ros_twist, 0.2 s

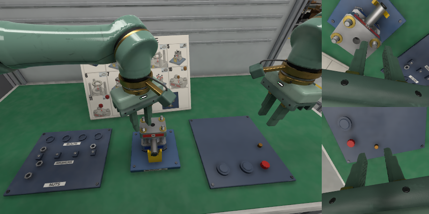R 469 -295 142, 0 0 -100, 100 8 0, 30. L 455 50 130, 0 0 -100, -58 82 0, 27. Base. Camera 184 0 431, 75 0 -67, 0 -100 0

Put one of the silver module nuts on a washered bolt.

right_twist: {linear: {x: 0.000, y: 0.000, z: 0.000}, angular: {x: 0.00, y: 0.00, z: 0.00}}
right_gripper: {position: 0.030}
left_twist: {linear: {x: 0.004, y: 0.035, z: 0.073}, angular: {x: 0.00, y: 0.00, z: 0.00}}
left_gripper: {position: 0.027}
cmd_vel: {linear: {x: 0.000, y: 0.000}, angular: {z: 0.00}}
